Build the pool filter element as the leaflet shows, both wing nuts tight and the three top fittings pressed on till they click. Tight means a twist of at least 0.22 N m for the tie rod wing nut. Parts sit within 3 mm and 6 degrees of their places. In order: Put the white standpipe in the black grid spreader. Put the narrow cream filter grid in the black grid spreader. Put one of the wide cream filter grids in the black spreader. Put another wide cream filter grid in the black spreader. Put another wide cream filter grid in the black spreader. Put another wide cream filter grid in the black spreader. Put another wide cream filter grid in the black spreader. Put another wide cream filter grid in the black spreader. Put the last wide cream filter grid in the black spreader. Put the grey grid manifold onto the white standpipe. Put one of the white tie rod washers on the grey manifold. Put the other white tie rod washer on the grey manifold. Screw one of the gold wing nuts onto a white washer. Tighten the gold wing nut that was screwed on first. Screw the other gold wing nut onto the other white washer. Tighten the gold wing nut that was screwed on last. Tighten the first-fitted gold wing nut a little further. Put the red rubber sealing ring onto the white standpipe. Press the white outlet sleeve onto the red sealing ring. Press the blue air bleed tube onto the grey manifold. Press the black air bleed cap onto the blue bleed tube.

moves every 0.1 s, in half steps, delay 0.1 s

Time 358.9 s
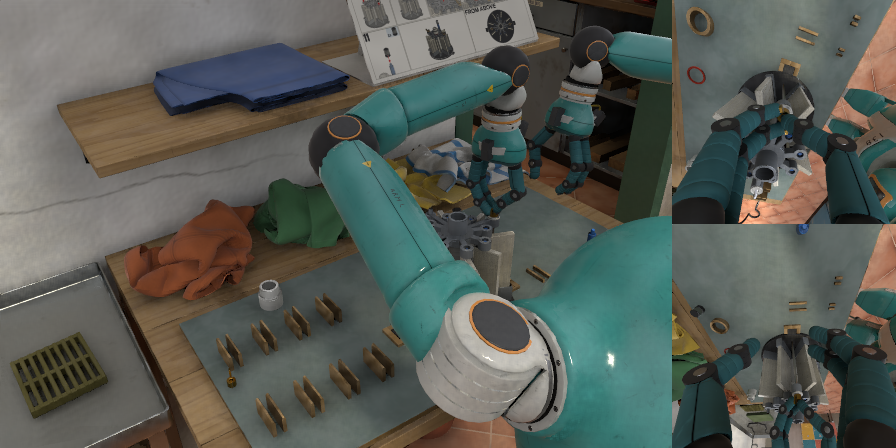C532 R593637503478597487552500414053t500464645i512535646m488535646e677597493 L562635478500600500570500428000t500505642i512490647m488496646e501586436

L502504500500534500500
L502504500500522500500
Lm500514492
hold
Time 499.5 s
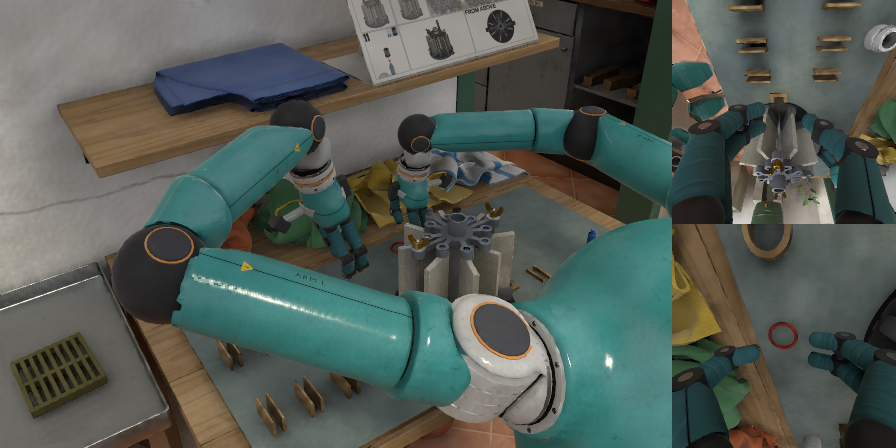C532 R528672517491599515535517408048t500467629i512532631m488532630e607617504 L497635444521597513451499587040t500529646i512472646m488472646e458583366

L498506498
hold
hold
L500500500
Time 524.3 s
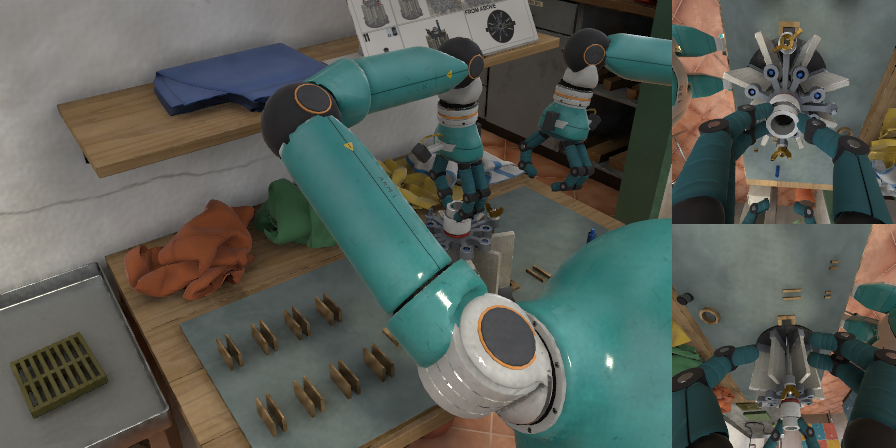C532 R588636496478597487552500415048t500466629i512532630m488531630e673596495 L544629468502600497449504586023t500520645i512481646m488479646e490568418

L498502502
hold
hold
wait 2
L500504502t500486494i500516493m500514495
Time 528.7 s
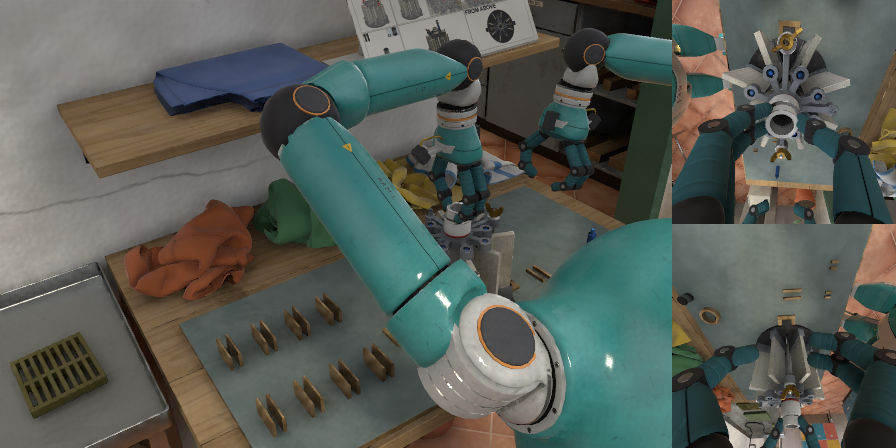C532 R588636496478597487552500415048t500466629i512532630m488531630e673596495 L544629468503600497449504586024t500520645i512480647m488478647e489568418

Lt500504500i500496500m500496500
Lt500508500i500492500m500492500
Lt500513501i500488500m500490500
hold
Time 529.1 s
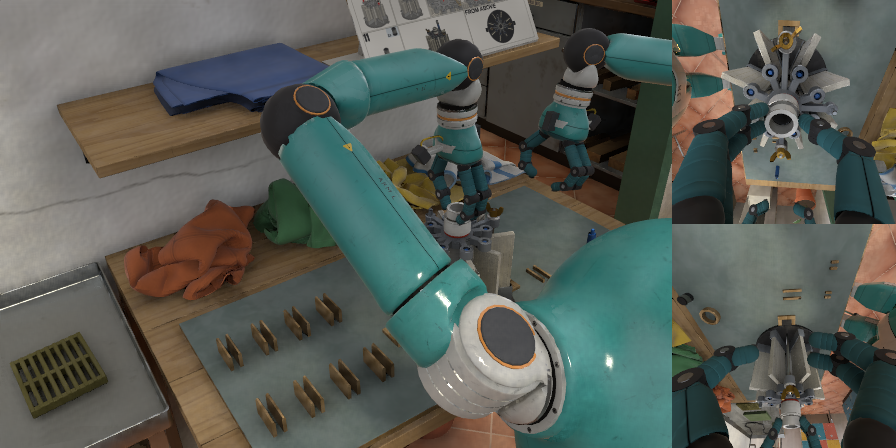C532 R588636496478597487552500415048t500466629i512532630m488531630e673596495 L544629468503600497449504586037t500526645i512474647m488472647e489568418

Lm500495500
Lt500503500
Rm500501501
Rt500496506i500505506m500506506
Rt500484514i500518514m500519514
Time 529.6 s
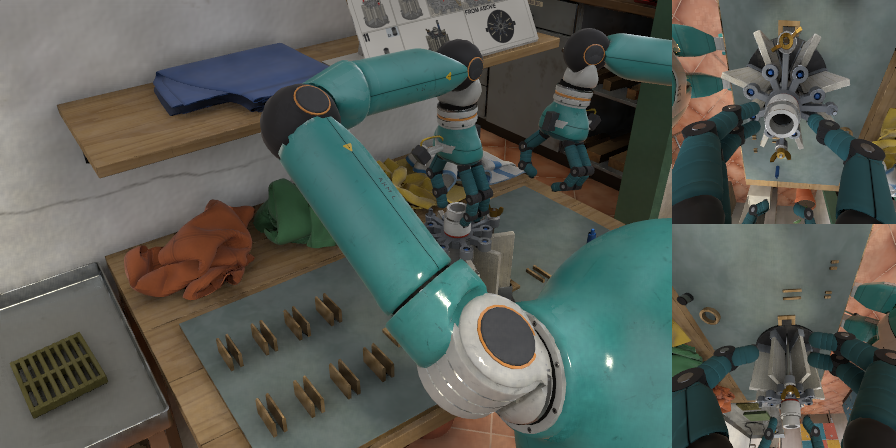C532 R588636496478597487552500415049t500466630i512532631m488532631e673596495 L544629468502600497449504586053t500536645i512465647m488466647e489568418

Rt500470516i500532515m500532515
Rt500465509i500534509m500534509
hold
Rt500487499i500511500m500511500
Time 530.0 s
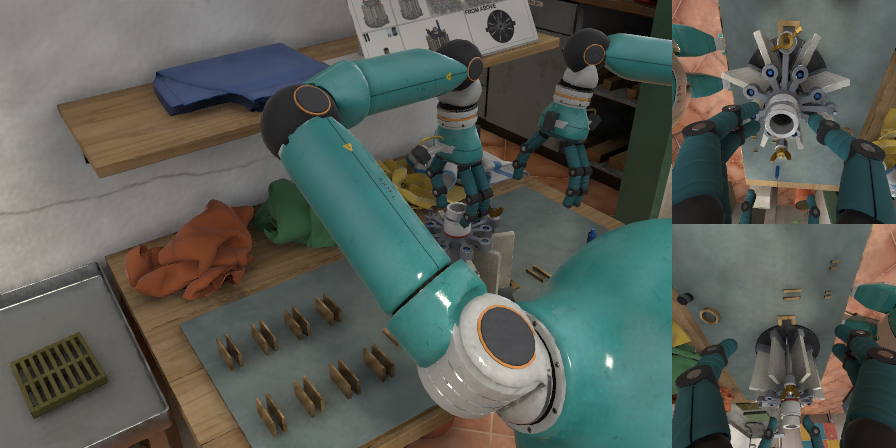C532 R588636496478597487552500415124t500429646i512571647m488571646e673596495 L544629468502600497449504586053t500536645i512465647m488465647e489568418

hold
hold
R509504504500508498500t500505500i500495500m500495500 L500492500
R522510507499516496500t500513500i500488500m500488500 L500482498
R536518513500522492500t500512500i500488500m500488500 L500474498
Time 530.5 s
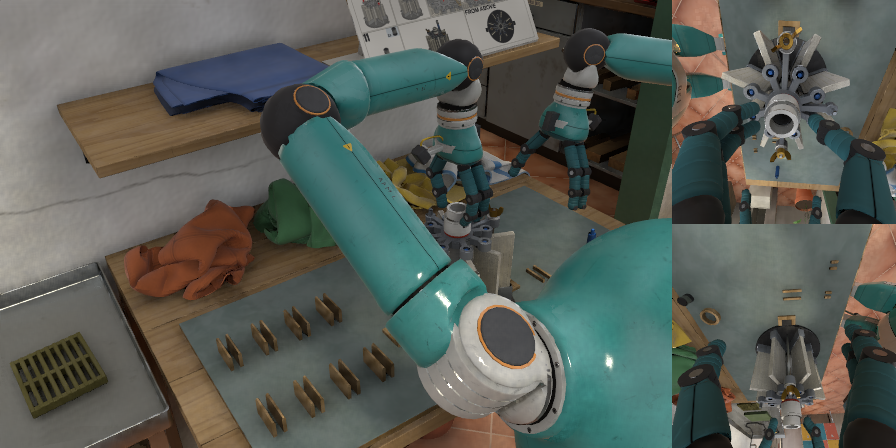C532 R589636496479597487550500413126t500426645i512573647m488573647e674596495 L544629468503600497449504586053t500536645i512465647m488465647e489568418

R543524517502528489500t500510500i500489500m500489500 L498468498
R544524521502530489500t500507500i500489500m500489500 L479466497502500498500
R546524521499532488500t500505500i500489500m500489500 L456470495505500495500
R545524519499532488500t500505500i500489500m500489500 L439484491507500494500
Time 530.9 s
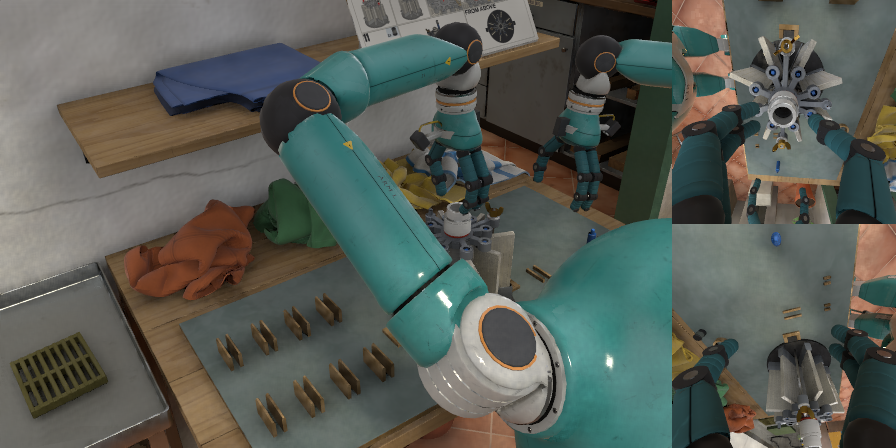C532 R598641500483598491532497405100t500440646i512558647m488558647e680596491 L543622468503600497449504586053t500536645i512465647m488465647e489566416

R543524519501530487500t500506500i500489500m500489500 L432498490507500494500
R543526519501530487500t500507500i500488500m500488500 L432502490507500494500e450512452
R541532518502532489500t500508500i500488500m500488500 L430504491509500494500e454514449
R538542514504532489500t500509500i500488500m500488500 L431508493508500492500e454520449
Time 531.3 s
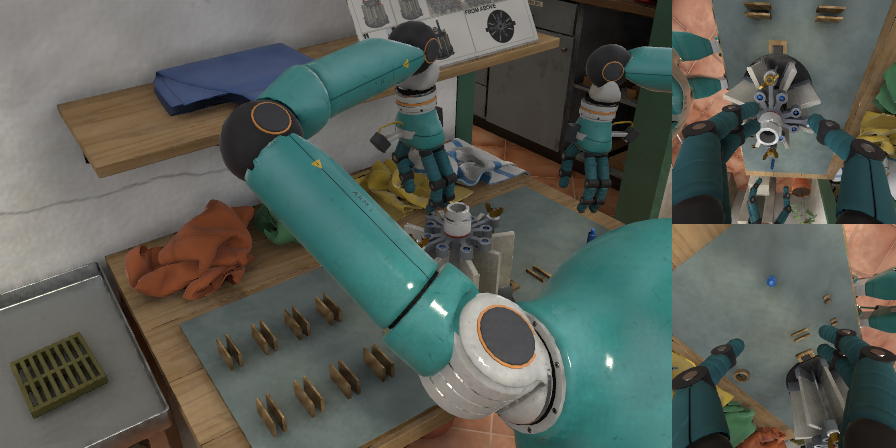C532 R607646504490599495509496400080t500447646i512544647m488544647e685595487 L529620466508600503449502586053t500536645i512465647m488465647e478569406

R536550513504530489500t500509500i500488500m500488500 L432516490506500490500
R529548512504528491500t500509500i500488500m500488500 L435520492506500490500
R525542509503524493500t500509500i500495500m500495500 L439530491506500490500
R518532506503516495500t500512500i500495500m500495500 L439534491508500490500
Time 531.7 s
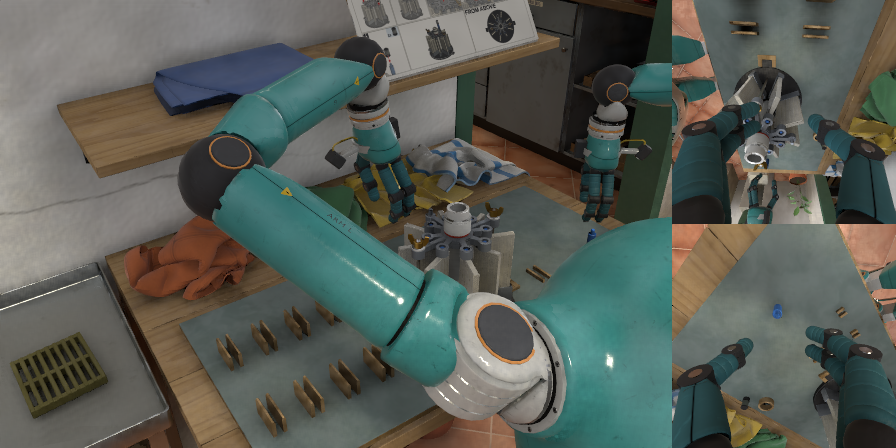C532 R615656507497600498485498401055t500458646i512530647m488530647e688595484 L514623464515599508449500586053t500536645i512465647m488465647e468574395

R513522503501510496500t500512500 L441534493508500488500
R506510501502506498500t500502499i500496499m500496499 L447530493506500489500
R502504502t500510497i500491497m500490497 L456526495506500490500
Rt500504499i500498499m500498499 L467520497505500495500
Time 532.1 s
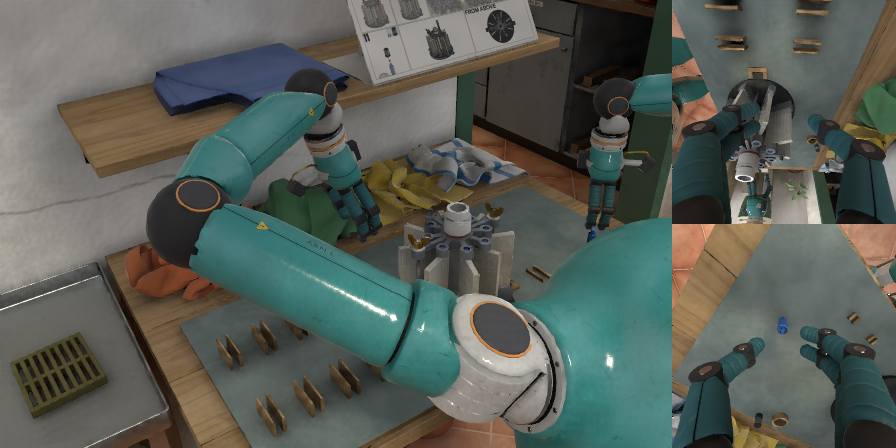C532 R618661508500600500476500403039t500469646i512525647m488525647e689595483 L502630463523596513449500586053t500536645i512465647m488465647e461581386

Rt500511498i500495499m500495499 L477514497503500497500
Rt500500501i500504501m500505501 L487508499
Ri500504501m500504501
L500500500
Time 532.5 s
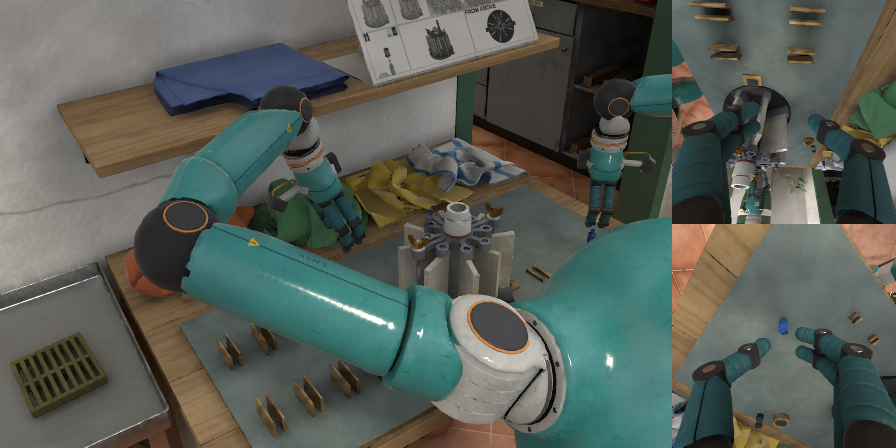C532 R618661508500600500476500403028t500476644i512522646m488522646e689595483 L496634462526595516449499586053t500536645i512465647m488465647e459584382

Rm500502501
hold
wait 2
R498506500t500504500i500496500m500495500
R498514502
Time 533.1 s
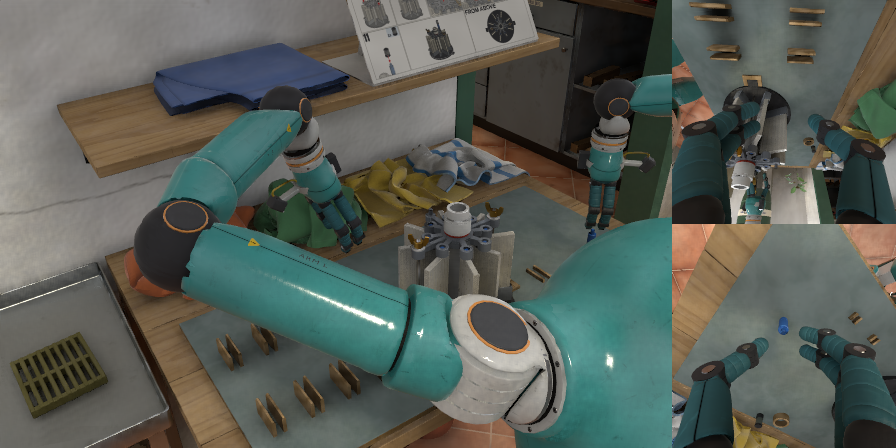C532 R618662508500600500476500403032t500475645i512524646m488524647e689596483 L496634462526595516449499586053t500536645i512465647m488465647e459584382

R501524504t500504501
R503530503t500505499i500497500m500496499
R502534502t500501500i500499500m500499500
R500532502
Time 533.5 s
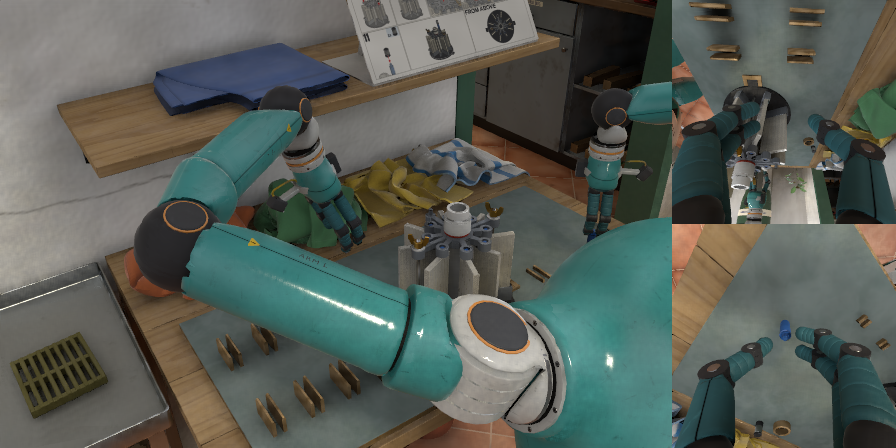C532 R618667509500600500476500403023t500480645i512520646m488519646e688597484 L496634462526595516449499586053t500536645i512465647m488465647e459584382

R500528500
R500524500
R500518500
R500512500
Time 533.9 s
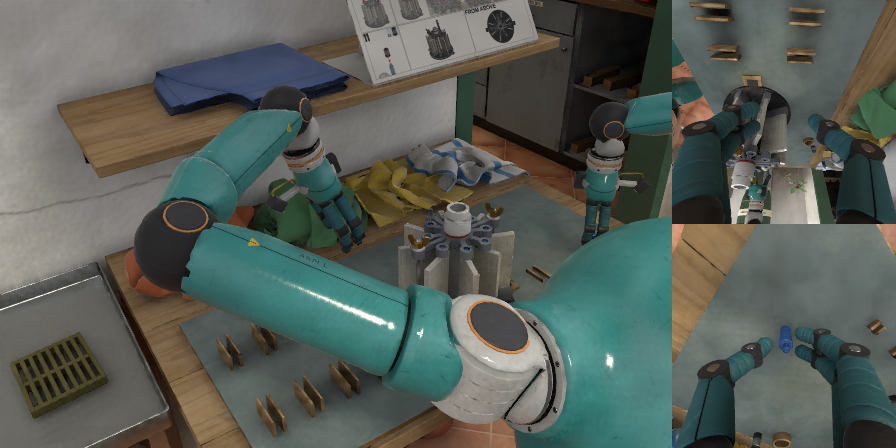C532 R618673509500600500476500403024t500479645i512520646m488520647e688598485 L496634462526595516449499586053t500536645i512465647m488465647e459584382

R500506500
R500502500
hold
hold
R500500500
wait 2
Rt500504500i500496500m500495500
R502500502
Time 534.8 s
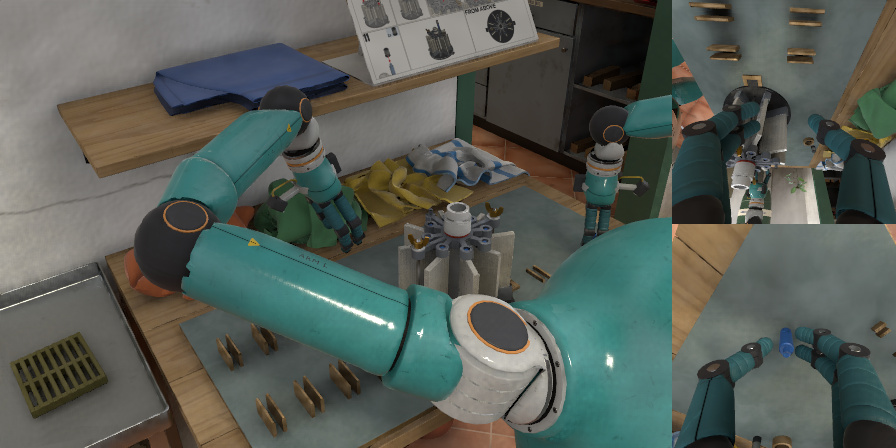C532 R618674509500600500476500403024t500479645i512520646m488520647e688599485 L496634462526595516449499586053t500536645i512465647m488465647e459584382

Rt500504500m500495500
R500500500t500504500i500496500m500495500
Rt500504500i500496500m500495500
Rt500504500m500495500
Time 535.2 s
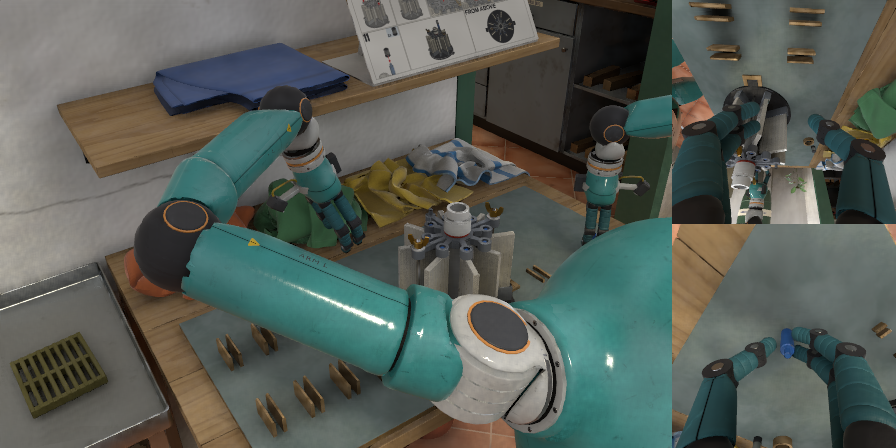C532 R619674509500600500476500403013t500484645i512515646m488513647e688599485 L496634462526595516449499586053t500536645i512465647m488465647e459584382

Rt500504500i500496500m500495500
Rt500504500i500496500m500495500
Rt500499500i500499500m500494499
Rt500502499m500498499
